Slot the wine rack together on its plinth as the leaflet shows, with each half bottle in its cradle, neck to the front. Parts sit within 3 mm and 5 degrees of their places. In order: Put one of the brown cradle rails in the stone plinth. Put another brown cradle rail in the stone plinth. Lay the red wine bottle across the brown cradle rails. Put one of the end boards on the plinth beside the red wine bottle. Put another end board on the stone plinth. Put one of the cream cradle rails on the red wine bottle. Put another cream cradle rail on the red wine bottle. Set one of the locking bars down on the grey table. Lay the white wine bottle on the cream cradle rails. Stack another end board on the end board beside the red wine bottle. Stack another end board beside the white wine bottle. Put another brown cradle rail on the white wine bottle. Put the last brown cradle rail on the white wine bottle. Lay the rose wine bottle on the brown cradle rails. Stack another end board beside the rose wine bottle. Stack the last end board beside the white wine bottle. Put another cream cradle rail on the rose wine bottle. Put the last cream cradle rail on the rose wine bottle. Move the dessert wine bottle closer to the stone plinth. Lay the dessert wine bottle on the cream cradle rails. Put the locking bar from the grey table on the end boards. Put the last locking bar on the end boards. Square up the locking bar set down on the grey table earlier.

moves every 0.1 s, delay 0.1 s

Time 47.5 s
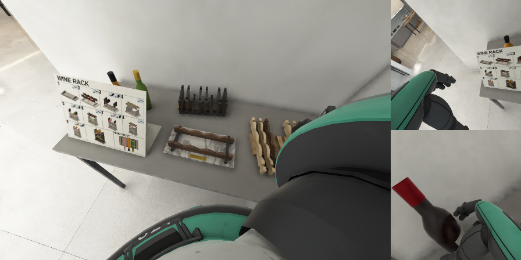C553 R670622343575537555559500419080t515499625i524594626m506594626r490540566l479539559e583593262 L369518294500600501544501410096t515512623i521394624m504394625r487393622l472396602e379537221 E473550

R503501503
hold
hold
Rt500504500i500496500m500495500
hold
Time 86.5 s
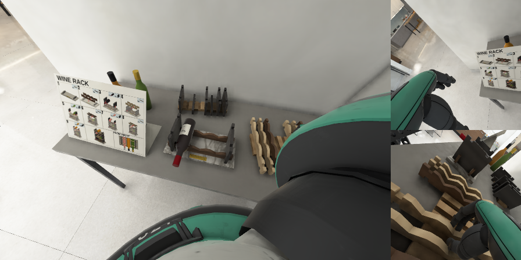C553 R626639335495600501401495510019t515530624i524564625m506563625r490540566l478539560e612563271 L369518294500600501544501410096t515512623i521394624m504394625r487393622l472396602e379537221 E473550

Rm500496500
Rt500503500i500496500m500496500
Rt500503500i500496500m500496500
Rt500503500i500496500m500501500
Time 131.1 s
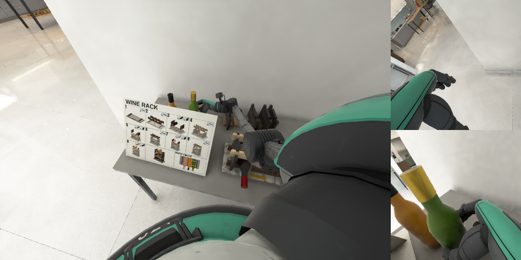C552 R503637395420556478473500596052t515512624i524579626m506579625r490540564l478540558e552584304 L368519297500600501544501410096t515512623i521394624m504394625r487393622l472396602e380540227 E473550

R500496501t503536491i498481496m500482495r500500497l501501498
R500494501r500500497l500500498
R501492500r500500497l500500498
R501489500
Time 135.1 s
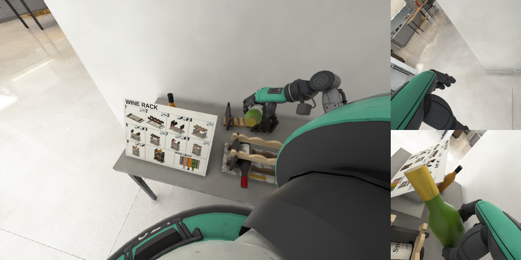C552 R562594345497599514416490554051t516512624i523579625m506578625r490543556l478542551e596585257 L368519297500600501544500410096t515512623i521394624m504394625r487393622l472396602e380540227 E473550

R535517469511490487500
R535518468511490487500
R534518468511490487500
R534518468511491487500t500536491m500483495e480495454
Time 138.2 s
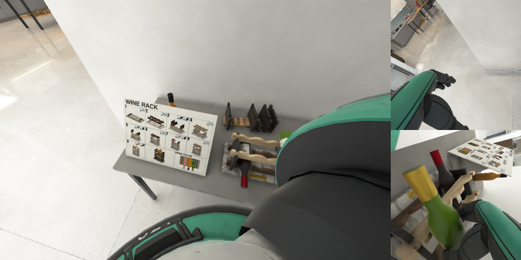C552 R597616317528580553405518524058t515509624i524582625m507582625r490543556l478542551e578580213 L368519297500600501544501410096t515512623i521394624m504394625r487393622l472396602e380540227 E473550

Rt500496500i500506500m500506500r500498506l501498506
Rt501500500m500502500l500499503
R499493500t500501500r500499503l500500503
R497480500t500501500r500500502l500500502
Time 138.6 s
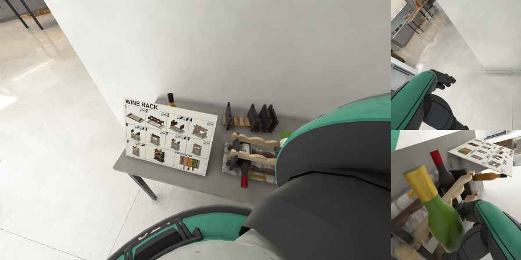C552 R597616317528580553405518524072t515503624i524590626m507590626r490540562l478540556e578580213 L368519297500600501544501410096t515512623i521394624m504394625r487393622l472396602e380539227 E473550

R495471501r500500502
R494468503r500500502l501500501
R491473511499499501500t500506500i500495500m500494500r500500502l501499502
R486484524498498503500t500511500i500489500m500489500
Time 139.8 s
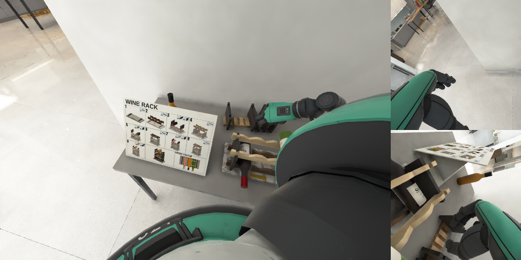C552 R577608351511589545401505514024t515527624i523566626m507565625r490540566l479539560e598583249 L368519297500600501544501410096t515512623i521394624m504394625r487393622l472396602e380539227 E473550

R477516546496497506500t500508499i500496499m500497499r500500499l500500499
R477517545496497506500t499496501i500503500m500503501r500500501l500500501e489500551
R477518545496497507500t500497501
R477519545496497507500t500497501i500502501m500502501
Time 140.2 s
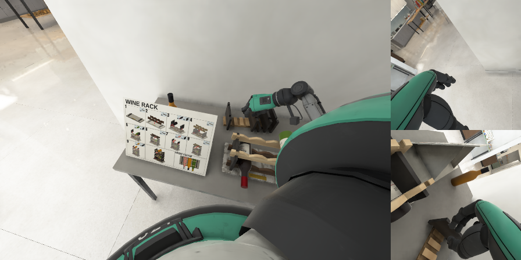C552 R568615370501592539401497510014t515533623i523561625m506562624r490540565l478539559e597582271 L368519297500600501544501410096t515512623i521394624m504394625r487393622l472396602e380539227 E473550

R477519544497496507500
R477520543497496507500
R479518538497497506500
R483514530498498504500
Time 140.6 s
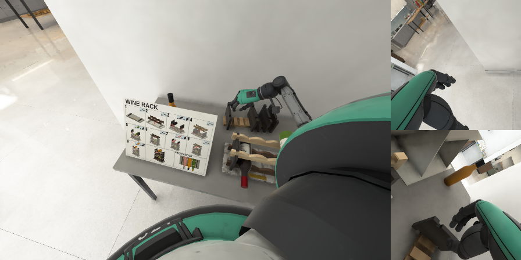C552 R558623388490594532401488505019t515530624i523564626m506564625r490540566l478539560e587580292 L368519297500600501544501410096t515512623i521394624m504394625r487393622l472396602e380539227 E473550

R489508519499499503500
R494504508
hold
hold
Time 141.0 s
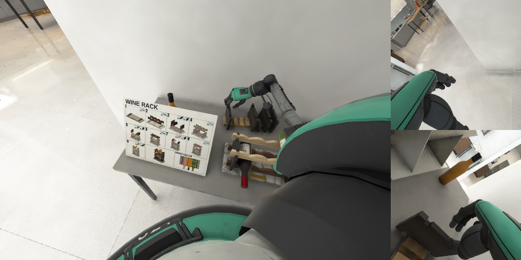C552 R554627397485595529401483504019t515530624i523564626m506564625r490540566l478539560e579576304 L368519297500600501544501410096t515512623i521394624m504394625r487393622l472396602e380539227 E473550

hold
R500505499499500500500
R500511498497500500500
R500516498
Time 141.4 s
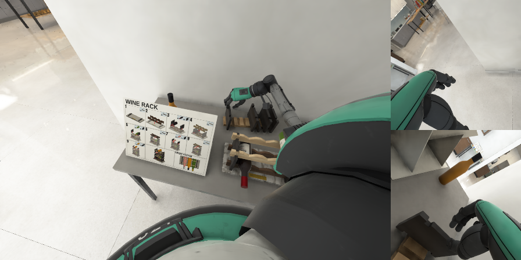C552 R554628397485595529401484504019t515530624i523564626m506564625r490540566l478539560e579576304 L368519297500600501544501410096t515512623i521394624m504394625r487393622l472396602e380539227 E473550

R500516499
R499514500
R499510500
R500506500
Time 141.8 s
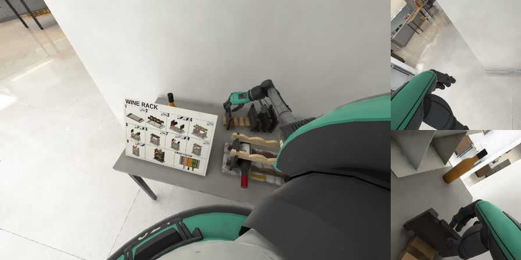C552 R554635396485595527401483504019t515530624i523564626m506564625r490540566l478539560e576575306 L368519297500600501544501410096t515512623i521394624m504394625r487393622l472396602e380539227 E473550

hold
hold
R500500500t500503500i500497500m500497500
Rt500505500i500495500m500495500
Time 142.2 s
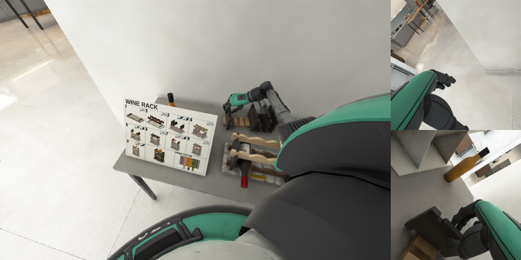C552 R554636396485595527401484505019t515530624i523563626m506564625r490540566l478539560e576575306 L368519297500600501544501410096t515512623i521394624m504394625r487393622l472396602e380539227 E473550

Rt500505500i500494500m500495500
Rt500504500i500494500m500495500
Rt500499500i500499500m500495500
Rt500503499i500498499m500499499
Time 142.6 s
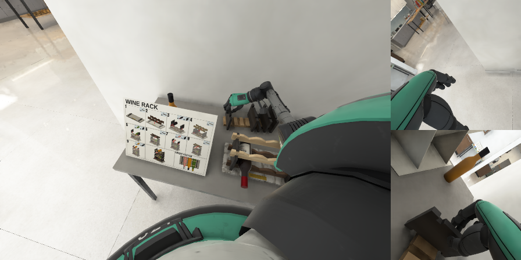C552 R554636396485595527401484505010t515533625i524558626m506558626r490540566l478539560e576575306 L368519297500600501544501410096t515512623i521394624m504394625r487393622l472396602e380539227 E473550

Rt501508497i500496498m500499498r500500498l501500499
Rt501513496i499495498m500497498r500500497l501500497
R500499500i499494498r500500497
R500495499m500495498r500500497l501500497
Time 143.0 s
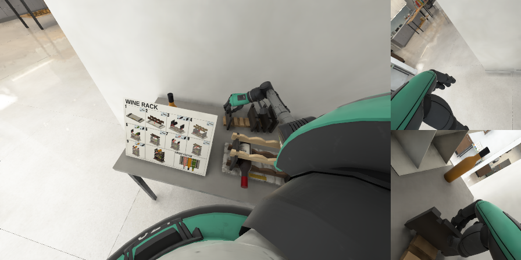C552 R554637396486595527401484505008t515535624i524558625m506558625r490540564l479539558e576575306 L368519297500600501544501410096t515512623i521394624m504394625r487393622l472396602e380539227 E473550

R500489499r500500497
R501483500m499495498r500500497l500500498
R501477500r500500497l500500498
R500470500
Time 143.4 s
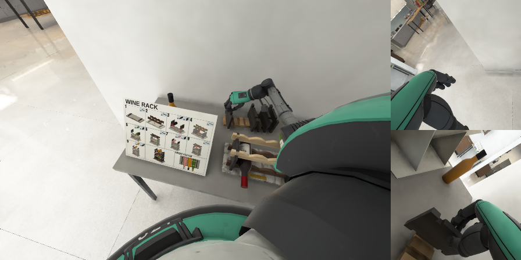C552 R554632396486595527401484505008t515535624i524557625m506558625r490540560l479539555e577576305 L368519297500600501544501410096t515512623i521394624m504394625r487393622l472396602e380539227 E473550

R500464500r500501497l500501498
R500461500
R500462500
R500468500r500501499l500501499
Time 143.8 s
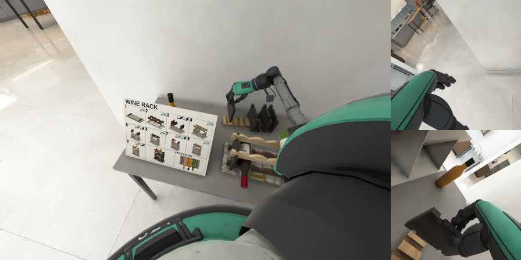C552 R553617396486595527401484505008t515535624i524557625m506558625r490541557l479540552e581575303 L368519297500600501544501410096t515512623i521394624m504394625r487393622l472396602e380539227 E473550

R501475500
R500487500
Rr499501499l500501499
hold
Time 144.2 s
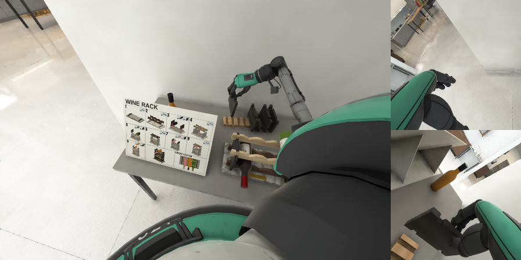C552 R554608396485595527401483504008t515535624i524557625m506558625r490542557l478541552e583573304 L368519297500600501544501410096t515512623i521394624m504394625r487393622l472396602e380539227 E473550

hold
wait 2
R500491486500502500500
R499482472500503499500
R499475461500503499500
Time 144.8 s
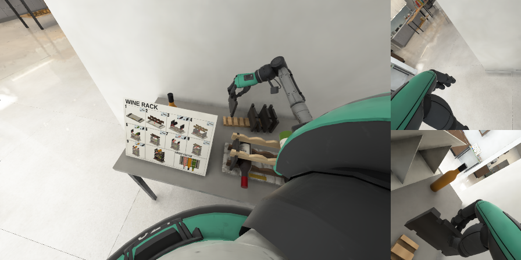C552 R553608394485595527402483506008t515535624i524557625m506558625r490542556l478542551e585574302 L368519297500600501544501410096t515512623i521394624m504394625r487393622l472396602e380539227 E473550

R498473456500503500500
R498475453500504500500
R497479452499504499500
R497485450499504499500
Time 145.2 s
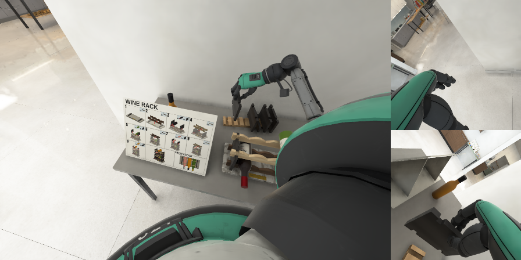C552 R553597377488595529402484510008t515535624i524557625m506558625r490542556l478542551e593579286 L368519297500600501544501410096t515512623i521394624m504394625r487393622l472396602e380539227 E473550

R497489449499504500500
R497495447499504500500
R497500447499504499500
R497505448499504499500
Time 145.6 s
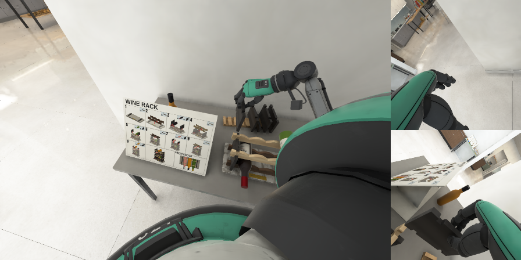C552 R551592356491595530402485516008t515535624i524557625m506558625r490542556l478542551e596584268 L368519297500600501544500410096t515512623i521394624m504394625r487393622l472396602e380539227 E473550

R497508451499504500500e488510449
R498508460499503500500e487506457
R498507471499502500500
R499504485
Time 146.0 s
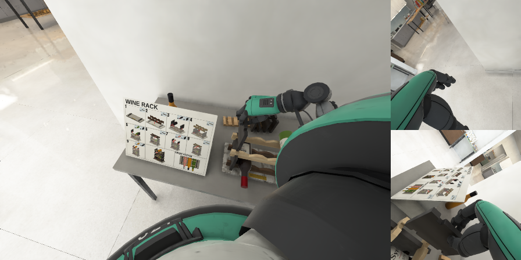C552 R550595337493595530403486522008t515535624i524557625m506558625r490542556l478542551e592588248 L368519297500600501544501410096t515512623i521394624m504394625r487393622l472396602e380539227 E473550

hold
hold
hold
R500499499
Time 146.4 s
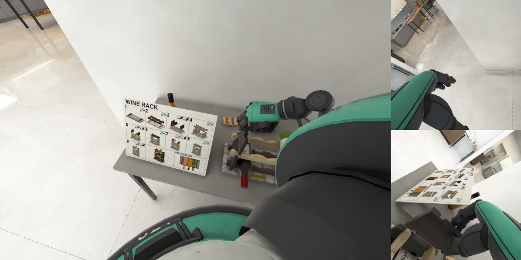C552 R550596333493595529404486523008t515535624i524557625m506558625r490542556l478542551e590588243 L368519297500600501544501410096t515512623i521394624m504394625r487393622l472396602e380540227 E473550

R500499499
R500500499
hold
R500500499
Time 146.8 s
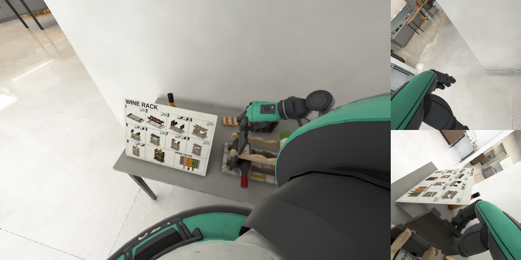C552 R550596333493595529404486523008t515535624i524557625m506558625r490542556l478542551e590588243 L368519297500600501544501410096t515512623i521394624m504394625r487393622l472396602e380540227 E473550

hold
hold
hold
R498504500t502511497i498494498r500501500
R497508500500501499500
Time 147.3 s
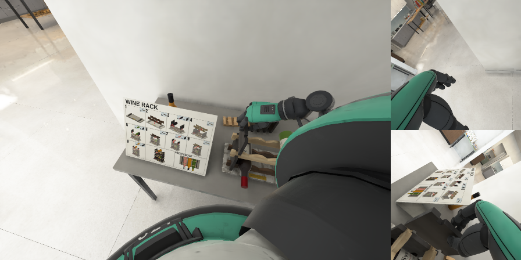C552 R550596332493595529404486523008t515535624i524557625m506558625r490542556l478542551e590588243 L368519297500600501544501410096t515512623i521394624m504394625r487393622l472396602e380540227 E473550

R497510500
R499509499
R500509499
R500510500
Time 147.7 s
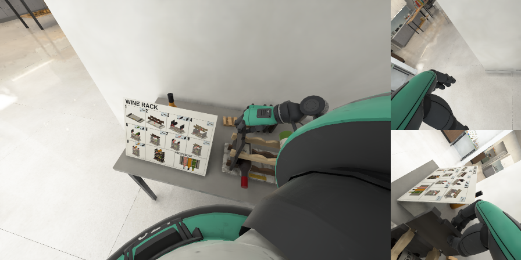C552 R549601332494595529404487524008t515535624i523558625m506558625r490543556l478542551e589588241 L368519297500600501544501410096t515512623i521394624m504394625r487393622l472396602e380540227 E473550

R500510500
R501508499
R501506498
R500505499
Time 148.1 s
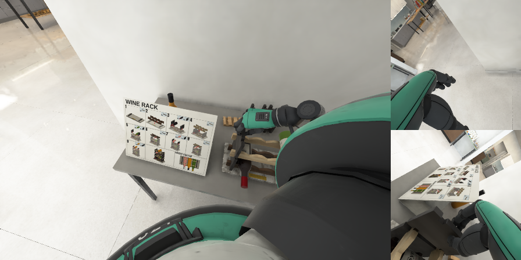C552 R549604332494595529404487524008t515535624i523558625m506558625r490543556l478542551e588588239 L368519297500600501544501410096t515512623i521394624m504394625r487393622l472396602e380540227 E473550

hold
hold
hold
R500496500
R500491500500499500500
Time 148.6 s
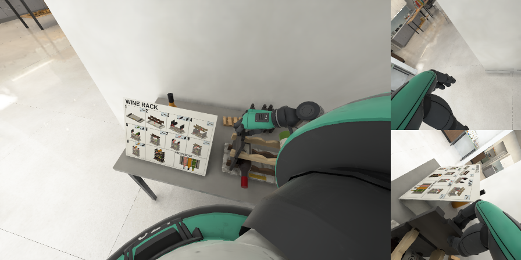C552 R549604332494595530404487524008t515535624i523558625m506558625r490543556l478542551e588588239 L368519297500600501544501410096t515512623i521394624m504394625r487393622l472396602e380540227 E473550

R500488499501497499500
R501488498501496497500
R501492499
R500496500500499499500
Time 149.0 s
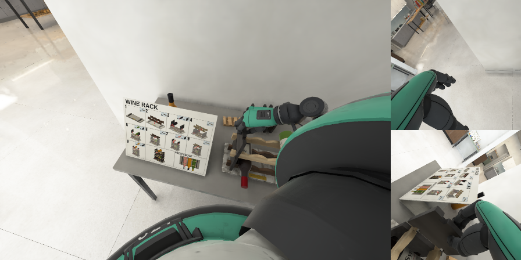C552 R549601332495595530403489520008t516535624i523558626m506558625r490543556l478542551e590588241 L368519297500600501544501410096t515512623i521394624m504394625r487393622l472396602e380540227 E473550

hold
hold
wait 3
R500500501
hold
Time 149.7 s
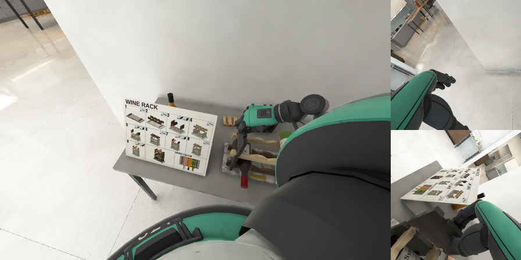C552 R549600332496595530402490519008t516535624i523558626m506558625r490543556l478542551e591587241 L368519297500600501544501410096t515512623i521394624m504394625r487393622l472396602e380540227 E473550

hold
R500499500
hold
R500501500t500511497
R499505500500501499500
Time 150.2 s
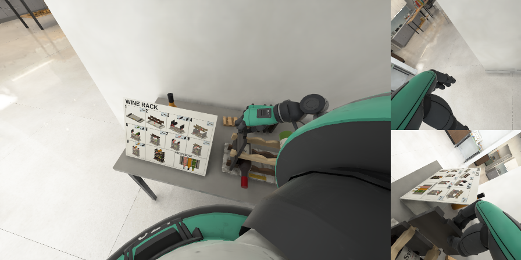C552 R549600332496595530402490519008t515535624i523558626m506558625r490543556l478542551e591587242 L368519297500600501544501410096t515512623i521394624m504394625r487393622l472396602e380540227 E473550

R498509499
R499510499
R500510499501500500500
R501509499
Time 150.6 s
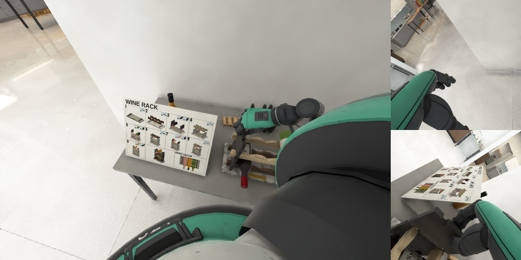C552 R549604332497595530403491520008t515535624i523558625m506558625r490543556l478542551e590588240 L368519297500600501544501410096t515512623i521394624m504394625r487393622l472396602e380540227 E473550

R501507499
R501506500
hold
hold
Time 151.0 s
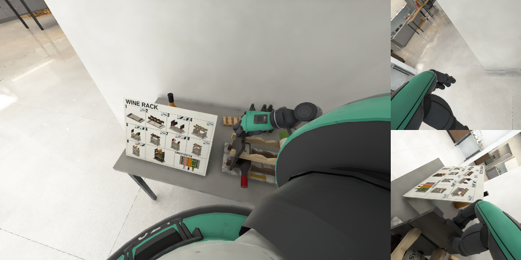C552 R549606332497595531403490520008t515535624i523557625m506558625r490543556l478542551e589588239 L368519297500600501544501410096t515512623i521394624m504394625r487393622l472396602e380540227 E473550

hold
hold
hold
R500496501
R500490502499501500500
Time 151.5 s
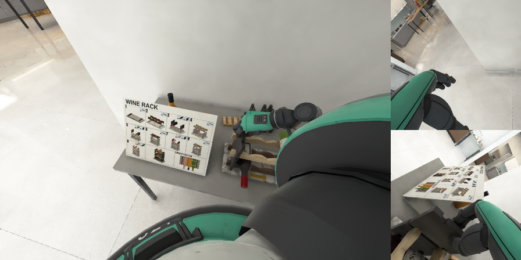C552 R549606332497595531403490520008t515535624i523557625m506558625r490543556l478542551e589588239 L368519297500600501544501410096t515512623i521394624m504394625r487393622l472396602e380540227 E473550

R500487504496502499500
R501488505493503498500
R501493504495502498500
hold
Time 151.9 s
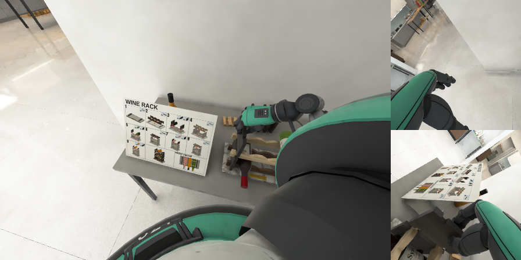C552 R549601333499597525403493524008t515535624i523557625m506558625r490543556l478542551e592587243 L368519297500600501544501410096t515512623i521394624m504394625r487393622l472396602e380540227 E473550

hold
R500499499
hold
hold
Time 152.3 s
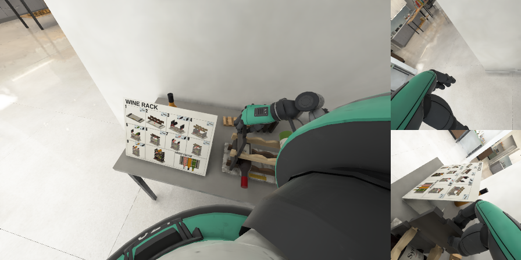C552 R549601333500597524403494524008t515535624i523557625m506558625r490543556l478542551e592587245 L368519297500600501544501410096t515512623i521394624m504394625r487393622l472396602e380540227 E473550

R499503499
R498506498
R498508498
R499509499
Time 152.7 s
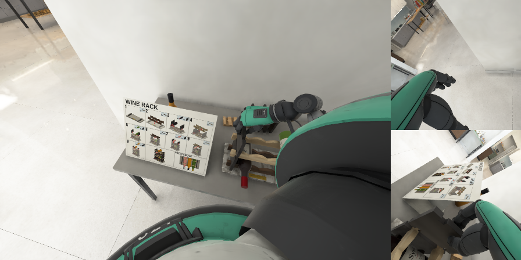C552 R549603333500597524403494524008t515535624i523557625m506558625r490543556l478542551e592587244 L368519297500600501544501410096t515512623i521394624m504394625r487393622l472396602e380540227 E473550

R500509499
R501508499
R501506499
R500503499
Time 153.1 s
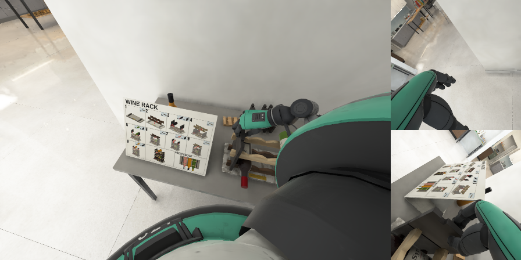C552 R549607332500597524403494524008t515535624i523557625m506558625r490543556l478542551e591587242 L368519297500600501544501410096t515512623i521394624m504394625r487393622l472396602e380540227 E473550

R500501500
hold
hold
hold
Rt501506498i500497499m500498499
